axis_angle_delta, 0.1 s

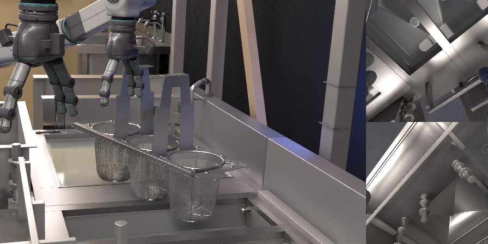R 586 87 1078, 0 0 -100, 0 100 0, 126, tips 0 -75 146, 12 74 147, -12 74 147. L 463 517 1028, 0 0 -100, 2 -100 0, 119, tips 0 69 146, 12 -67 147, -12 -67 147. Camera 1203 -627 1302, -43 87 -24, 89 46 5

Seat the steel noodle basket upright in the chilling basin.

right position: 0.0 0.0 0.0; rotation: 0.59 -0.81 0.01 0.1
left position: -0.9 2.1 1.6; rotation: -0.12 -0.42 0.90 5.0; gripper: 10.1; thumb: 0.0 -1.0 0.0; index: 0.0 1.1 0.0; middle: 0.0 1.1 0.0
